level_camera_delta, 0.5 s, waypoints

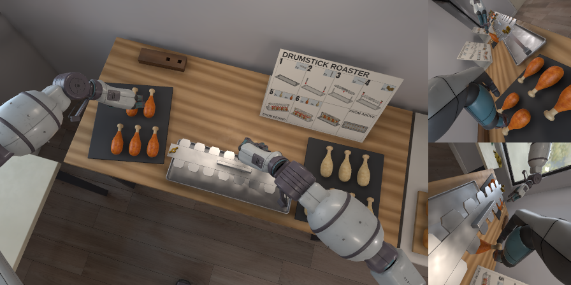R 139 1021 289, 18 77 61, -96 0 28, 8, tips 21 37 153, 24 75 155, 9 56 78. L -304 1085 469, 6 94 33, -99 2 13, 32, tips 21 -22 153, 21 -94 155, 9 -54 92. Base. Camera 1216, 0 96 28, 100 0 0

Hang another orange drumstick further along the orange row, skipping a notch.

R498508488500500500492t502512497i502488497m500500500 L480544517491496504499t500500500i500500500m500500500 B500500500
